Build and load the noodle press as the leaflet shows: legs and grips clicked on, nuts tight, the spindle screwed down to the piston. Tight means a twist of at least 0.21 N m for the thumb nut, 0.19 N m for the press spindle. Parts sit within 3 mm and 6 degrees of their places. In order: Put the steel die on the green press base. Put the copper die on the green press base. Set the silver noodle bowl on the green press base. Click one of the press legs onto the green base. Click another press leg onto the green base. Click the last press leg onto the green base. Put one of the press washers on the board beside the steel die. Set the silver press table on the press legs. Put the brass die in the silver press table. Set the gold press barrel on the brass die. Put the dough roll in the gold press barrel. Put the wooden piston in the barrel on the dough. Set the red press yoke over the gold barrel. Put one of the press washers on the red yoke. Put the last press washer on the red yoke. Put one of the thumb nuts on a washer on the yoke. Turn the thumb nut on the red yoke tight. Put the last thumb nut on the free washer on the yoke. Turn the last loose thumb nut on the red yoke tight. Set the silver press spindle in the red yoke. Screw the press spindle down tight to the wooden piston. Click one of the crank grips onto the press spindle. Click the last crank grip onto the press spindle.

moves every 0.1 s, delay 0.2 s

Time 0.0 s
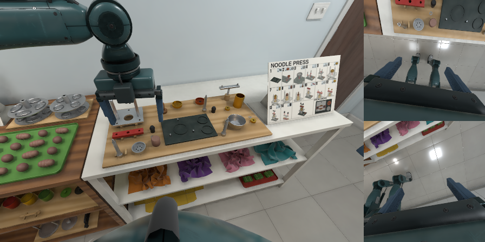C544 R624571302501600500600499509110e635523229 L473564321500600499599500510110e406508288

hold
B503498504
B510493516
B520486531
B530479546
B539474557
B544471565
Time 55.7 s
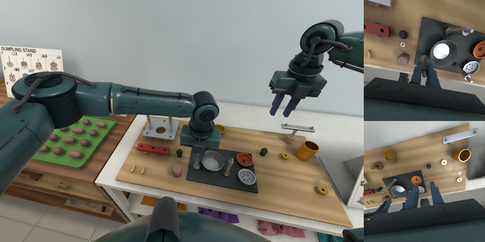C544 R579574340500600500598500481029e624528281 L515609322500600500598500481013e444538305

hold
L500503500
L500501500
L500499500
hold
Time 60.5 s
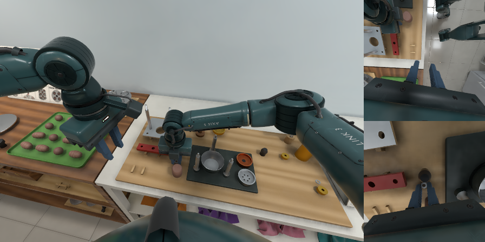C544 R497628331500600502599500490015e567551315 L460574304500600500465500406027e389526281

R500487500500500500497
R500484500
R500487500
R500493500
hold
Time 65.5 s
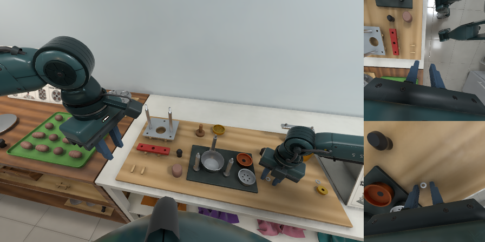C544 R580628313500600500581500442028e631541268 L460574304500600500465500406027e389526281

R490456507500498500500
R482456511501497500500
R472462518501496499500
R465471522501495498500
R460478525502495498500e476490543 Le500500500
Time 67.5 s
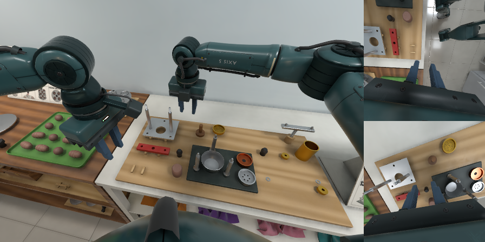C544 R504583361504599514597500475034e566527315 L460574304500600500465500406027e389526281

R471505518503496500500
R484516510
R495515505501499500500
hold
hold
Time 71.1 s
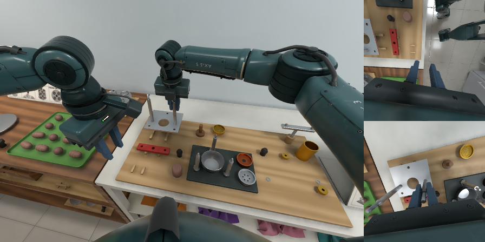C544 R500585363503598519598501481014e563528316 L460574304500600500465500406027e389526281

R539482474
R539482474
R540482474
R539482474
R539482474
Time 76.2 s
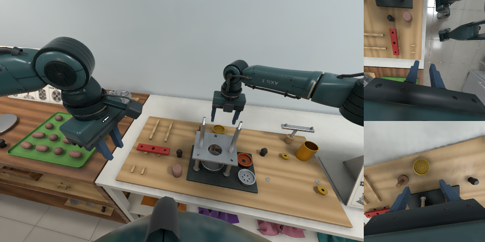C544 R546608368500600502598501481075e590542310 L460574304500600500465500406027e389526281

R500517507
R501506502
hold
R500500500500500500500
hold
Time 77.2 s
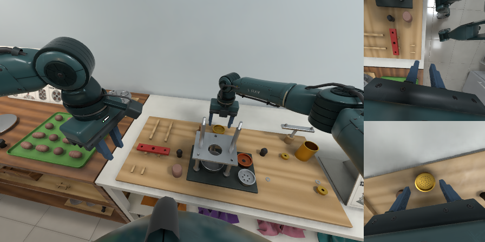C544 R546620374500600501598501481075e584548311 L460574304500600500465500406027e389526281

R500509500
hold
hold
R500500500500500500476
hold
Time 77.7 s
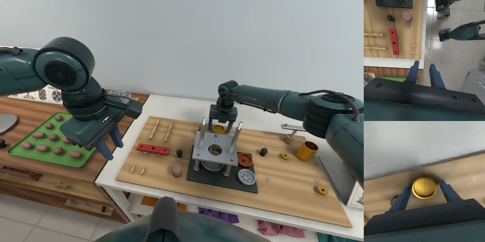C544 R547626373500600501598501481075e583551311 L460574304500600500465500406027e389526281

hold
hold
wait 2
R500498500
R500493500500500499490
R500487500e503489500
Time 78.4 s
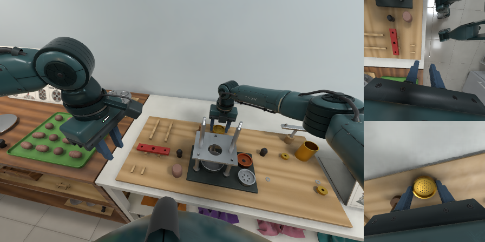C544 R547626373500600501598501481058e584551311 L460574304500600500465500406027e389526281

R500485500
R500486501
R500492500
hold
hold
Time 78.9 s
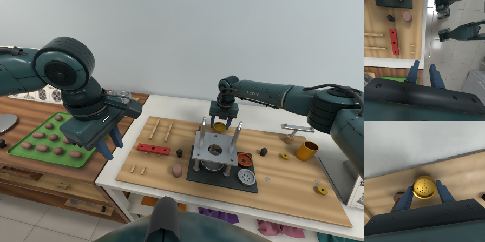C544 R546620373500600501598500481057e585547311 L460574304500600500465500406027e389526281

hold
R497485490500505500500
R493469480500511499500
R491459474500514499500
R491457471499516499500
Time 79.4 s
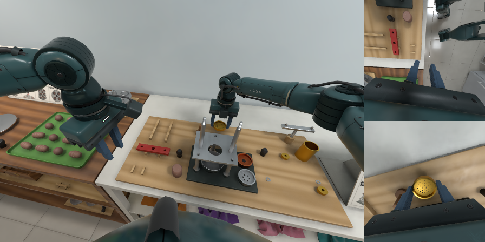C544 R546616370500600501597500476057e586545311 L460574304500600500465500406027e389526280

R490456470499516499500
R490455469499516499500
R490454469499517499500
R490454469498517499500
R489455469498517499500e504477495
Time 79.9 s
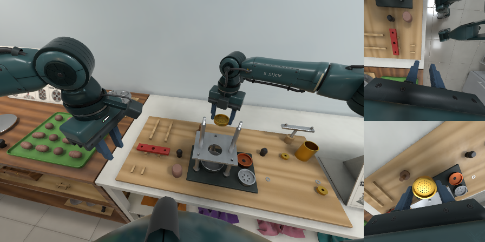C544 R540590353502600500584498446057e597531306 L460574304500600500465500406027e389526281

R489455470499516499500e502476495
R490455470499516499500e501477495
R490455469498517499500e501477494
R489456467498518499500
R489465468498517499500
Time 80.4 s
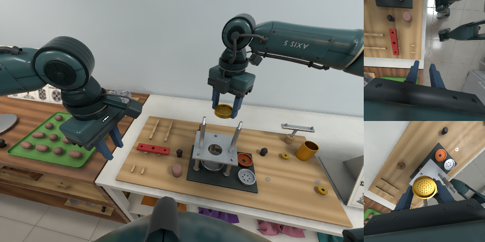C544 R534567337503600497564496423057e598519304 L460574304500600500465500406027e389526281

R492498477499512499500
R496533488499506500500
R499551496
R499552499500501501500
R499544499e501517503
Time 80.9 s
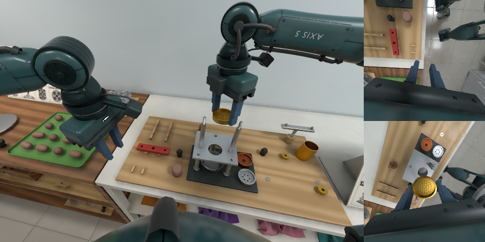C544 R531571327503600495549494413057e599520303 L460574304500600500465500406027e389526281

R500532500
R500517500
hold
R500499500
hold
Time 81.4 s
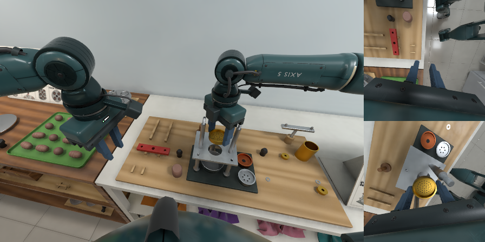C544 R531586327503600495549494413057e599527304 L460574304500600500465500406027e389526281

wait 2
R500509500
R500519499
R500524499
R500521499
R500512499
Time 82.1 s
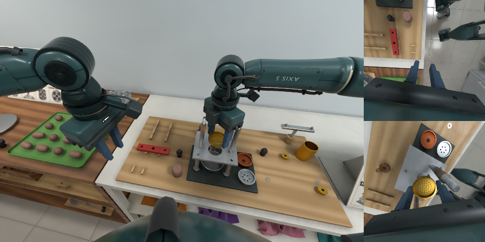C544 R531590327503600495549494413057e599528305 L460574304500600500465500406027e389526281

R500503500
hold
hold
R500503499
R501507499
R501507499
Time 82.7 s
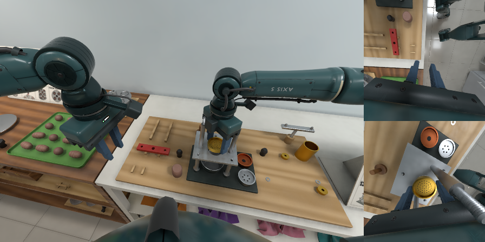C544 R531596327503600495549494413057e599531305 L460574304500600500465500406027e389526281

R500505500
R499503501
R499502501
R499502501
R499502501
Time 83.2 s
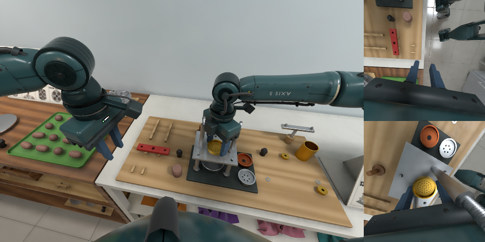C544 R531599327503600495549494413057e599533305 L460574304500600500465500406027e389526281

R500502501501500501500
R500502500503500502500
R500503499504500503500
R500503499504500503500
hold
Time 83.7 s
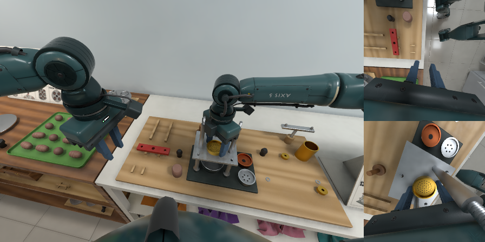C544 R531600327501600498549498413057e601534304 L460574304500600500465500406027e389526281

R500500499501500500500
hold
R500500500
R500500500500500500515
R500500500500500500509
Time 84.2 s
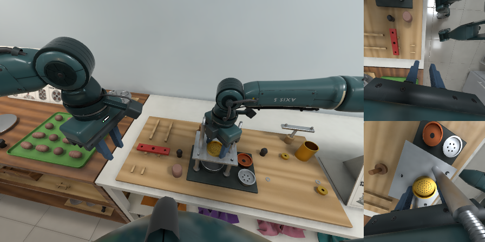C544 R531601327499600501549502413057e602534304 L460574304500600500465500406027e389526281

hold
hold
hold
hold
R501482501
R501463501e502481497
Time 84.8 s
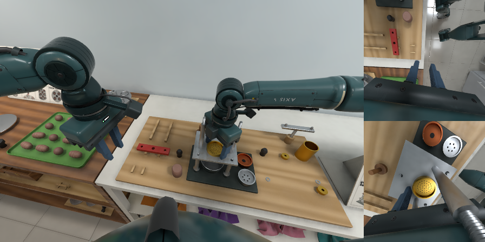C544 R531601327499600501549501413066e602534304 L460574304500600500465500406027e389526281

R500451500e502475496
R500447499e500475496
R500445500
R500447501
R500456500
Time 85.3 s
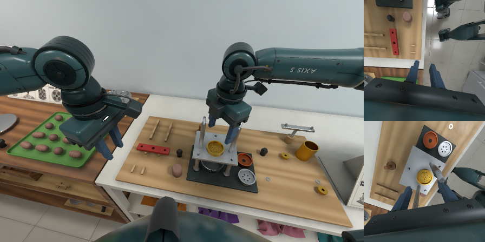C544 R531575327499600501549502413066e602522302 L460574304500600500465500406027e389526281

R500467500
R500482500
R500494500
hold
hold
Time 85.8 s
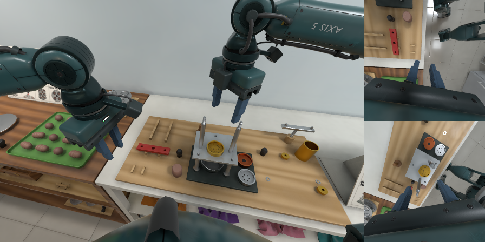C544 R531561327499600501549502413066e601516301 L460574304500600500465500406027e389526281

hold
B499497497
B497490493
B495483489
B493476486
B491472482
B490468480
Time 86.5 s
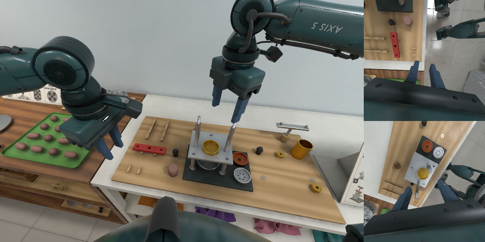C544 R531561327499600501549501413066e603516300 L460574304500600500465500406027e391526281

B490467479
B490467479
B491469480
B492472482
B493476485
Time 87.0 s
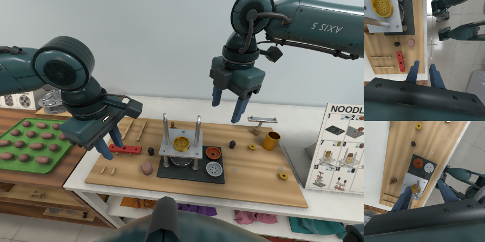C544 R531561327499600501549502413066e603516300 L460574304500600500465500406027e391526281

B494482489
B497489493
hold
hold
hold
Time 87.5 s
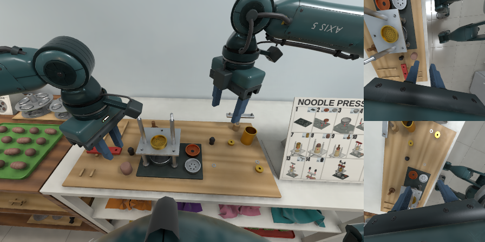C544 R531561327499600501549502413066e601516301 L460574304500600500465500406027e389526281

hold
hold
hold
hold
R511510508501498499505 L488500503500513500500
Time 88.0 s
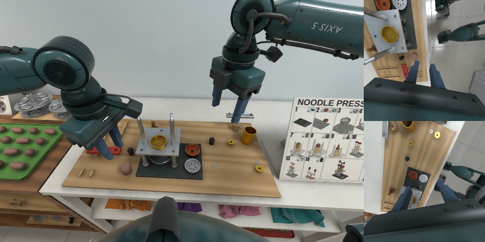C544 R531561327499600501549502413066e601516301 L460574304500600500465500406027e389526281

R523521516501497498500 L475500507500527500500
R530528522501496497500 L468500509500535500500
R532531524502495497497 L465500509500539501500
R533532524502495496500 L463500509500541501500
R533531524502495496500 L463500510500541501500e485504477
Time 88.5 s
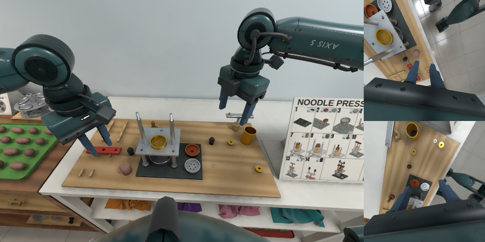C544 R541570334502600503553501416071e605521299 L450574307501600500431500428027e384528275

R532531524503495497500 L464500510500540501500e486503478
R533531524503495497500 L465499509501539501500e489504480
R534531524503495497500 L471499507500533500500e491502483
R533531524502495497500 L478500506500525500500
R532530525503496497500 L488500504500513501500
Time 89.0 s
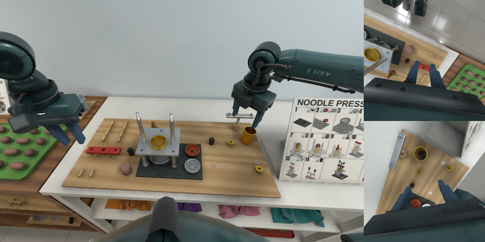C544 R561589348508599508562501422068e612530295 L429574312500600500400500497027e375531261

R531531523503496497500
R524528517502497497500 L500500500500501500500
R514523510501498498500
R505513505
hold
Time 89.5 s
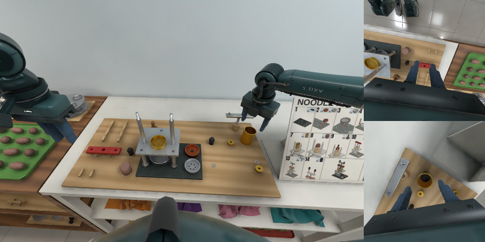C544 R574604359513599512567500426068e613536295 L426574313500600500400500510027e375532260

hold
hold
hold
R501510500501500500500e500500501
R501520499
R501523499
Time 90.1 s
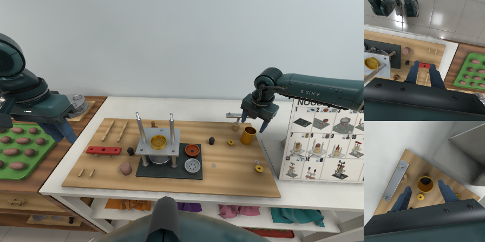C544 R575606359513598513567501426068e613536295 L426574313500600500400500510027e375532260

R500520500
R500512500
hold
hold
R500500500500500500474
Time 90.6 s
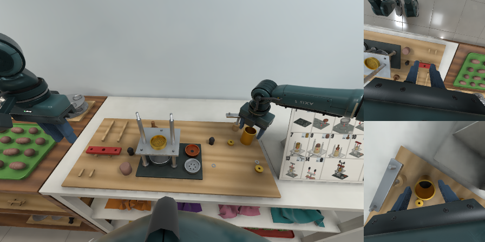C544 R575614359513598513567501426068e612539295 L426574313500600500400500510027e375532260

R500500500
hold
hold
hold
hold
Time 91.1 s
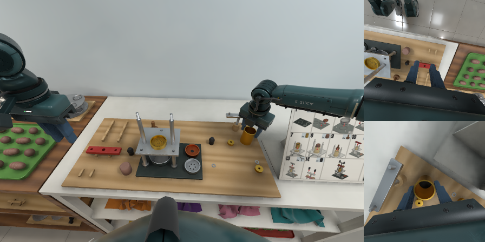C544 R575614359513598513567501426050e612539295 L426574313500600500400500510027e375532260

R500499500
R500493500500500500490
R500487500
R500484500
R500486500
R500491500
hold
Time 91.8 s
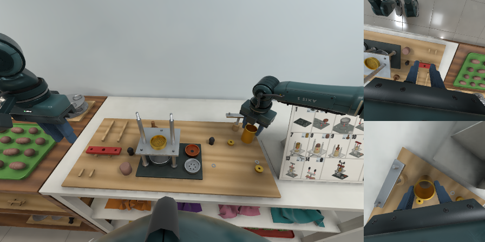C544 R575610359513598513567501426049e613537295 L426574313500600500400500510027e375532260

hold
R484492498500503500500
R468485496499507499500
R457479495499510499500
R454478495499512499500
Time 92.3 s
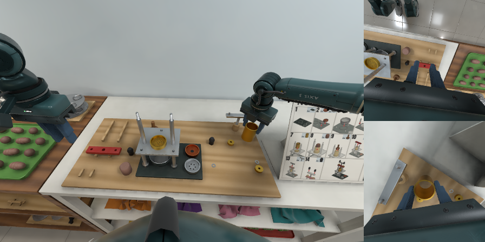C544 R571606358513598512565501424049e610536297 L426574313500600500400500510027e374532260

R453479494498512499500
R453479494498511499500e469488519
R454478493499511499500
R454478493499511499500
R453478494499511500500
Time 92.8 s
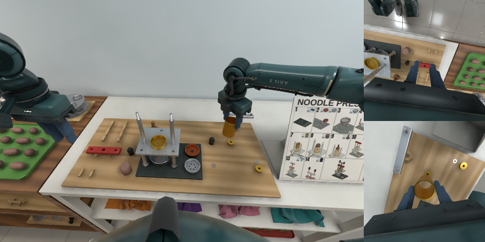C544 R546595355517598506547497412049e594531308 L426574313500600500400500510027e375532260

R453478494499511500500
R453478494498512500500
R453479493498512500500
R452479493499511500500
R453478494499511500500
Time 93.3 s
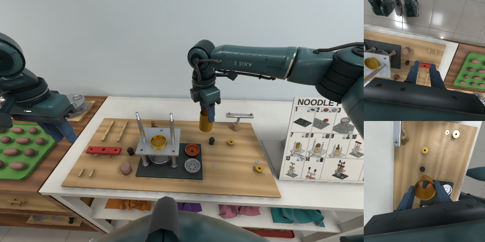C544 R521584352518598499527494404049e573527314 L426574313500600500400500510027e375532260

R453478494499511500500
R453479493499511500500
R453481491499511500500
R455486487499511500500
R467503478499508500500
